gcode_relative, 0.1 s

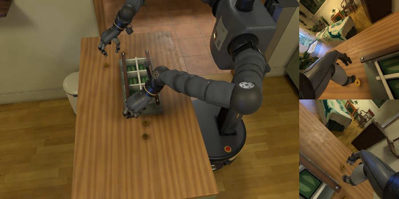R 645 -44 103, 0 0 -100, 97 24 0, 41, tips 15 19 124, 24 74 125, 6 75 125, -10 40 64, -22 39 59. L 531 328 85, 0 0 -100, -94 -33 0, 41, tips 15 -19 124, 24 -75 125, 6 -75 126, -10 -41 63, -22 -39 59. Base. Camera 512 916 930, -4 -61 -79, -100 7 0

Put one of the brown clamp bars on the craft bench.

T1 G91 G1 X-15.1 Y1.1 Z1.4 A0.1 B0.2 C-2.2 S40.9
T2 G91 G1 X7.6 Y-15.9 Z5.1 A0.1 B0.1 C-3.5 S41.3
